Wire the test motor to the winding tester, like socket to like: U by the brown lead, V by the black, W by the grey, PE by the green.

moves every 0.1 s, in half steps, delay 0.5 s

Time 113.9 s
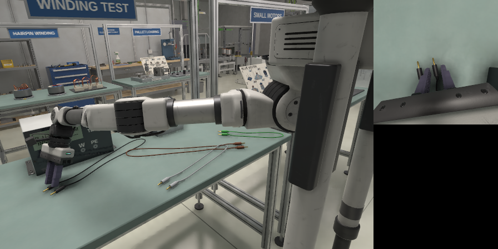C520 R382609408480591463411499546025e469541381

hold
hold
hold
hold
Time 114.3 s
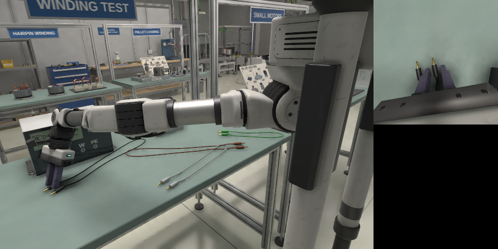C520 R383610408480591463411499546025e469542382

hold
hold
R500474500500502500500
R501446504500508500500e498462481
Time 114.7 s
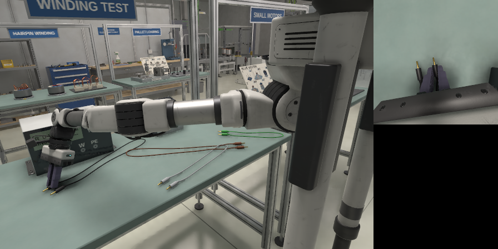C520 R383610408480591463411499546012e469542382

R502424513500526500500
R501422525498544500500
R501442529498556500500
R500468533500560500500
R500488531500562500500e502486456
R500496533500564500500e504488460
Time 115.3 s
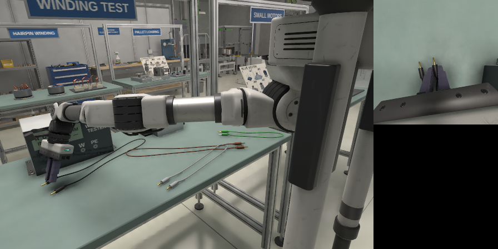C520 R382603408478591464413499550012e469538380

R502500533500564500500e503494464
R502502533500562500500e504498466
R502502533500562500500
R504502531500562500500
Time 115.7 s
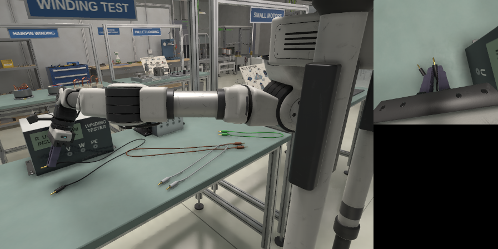C520 R383593415466590475440500580012e469530370

R506502532500562500500
R506500532500564500500
R506502532500564500500e503512484
R506502532500562500500
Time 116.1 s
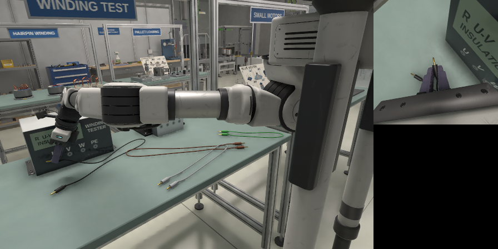C520 R383593421458590492482500598012e469529363

R508504530500562500500
R511508529500562500500
R519520520500556500500
R522530514500544500500e501526496
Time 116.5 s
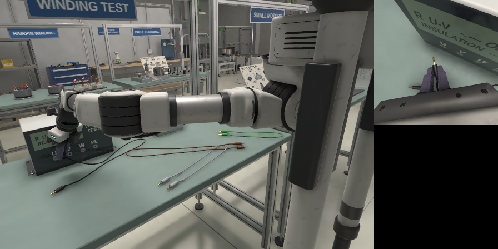C520 R384593428459590512527500596012e470532357

R511530516498526500500e500516508
R496522520e495508526
R493512515
hold
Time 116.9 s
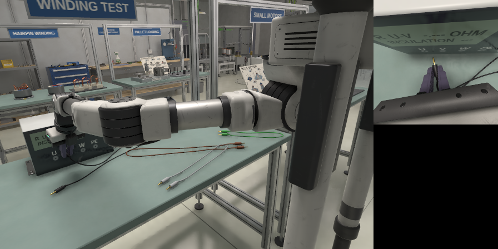C520 R386594434468590528566500575012e470536357

R498498500
hold
hold
R497500507
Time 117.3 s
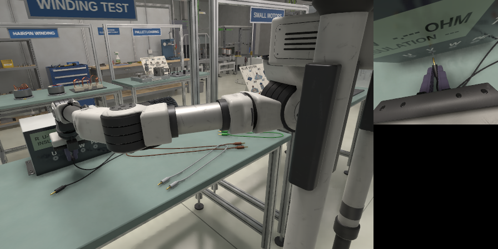C520 R387600438473591532577500563012e470540358

R493498513500502500500
R491498517
R489500514
R487500516
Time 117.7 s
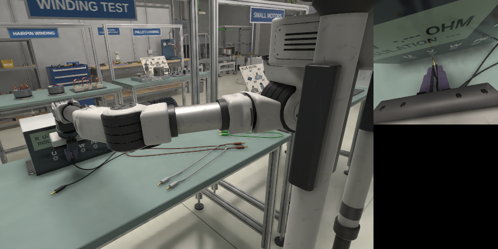C520 R387600438473591532577500564012e470540360

R486500518
R486500520
R486500518
R488500518
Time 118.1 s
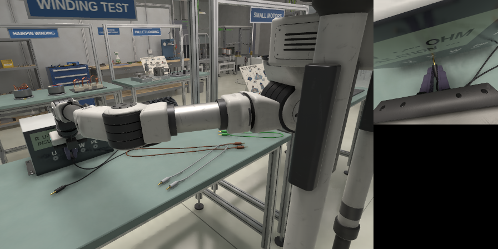C520 R385599440473591532578500563012e469540363

R489500516
R492500511
hold
R497500506
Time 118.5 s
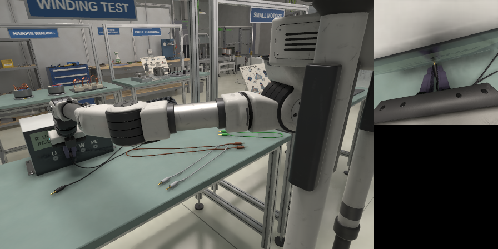C520 R383599443474591532578500563012e469541368

R502500500
hold
R502500500
hold
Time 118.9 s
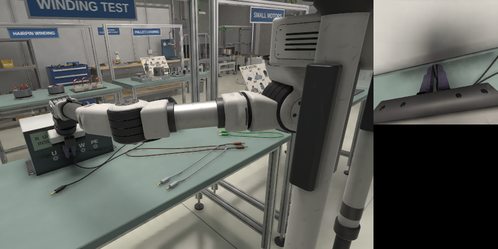C520 R383599443475592531578500563012e469541371

hold
R502500500502500500513
R500500502
hold
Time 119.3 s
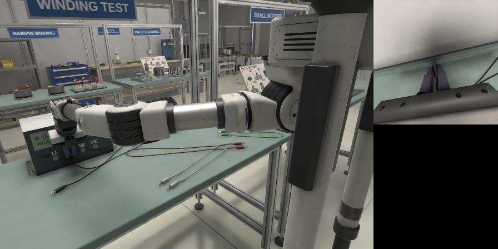C520 R383599444473591532577501563012e469541369

hold
hold
hold
hold
hold
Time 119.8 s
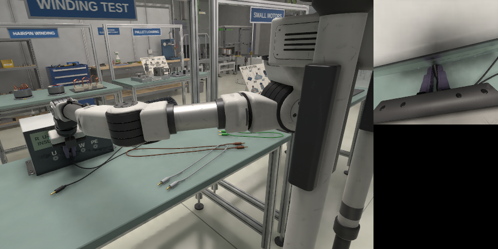C520 R383599444473591533577500564012e469541369

hold
R508476491
R514454480500494500500e501466465
R513450466500472500500
R510466459500452500500
R506484460500440498500
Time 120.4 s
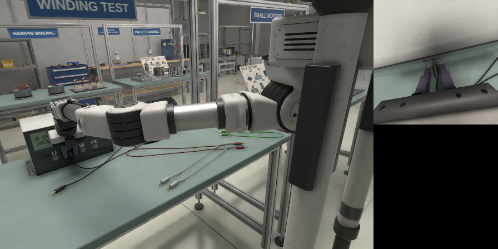C520 R383599444473590533577500563025e469541369

R503496464500436498500
R503504466500436500500e501476496
R501504464500436500500e502474500
R503504464500436500500
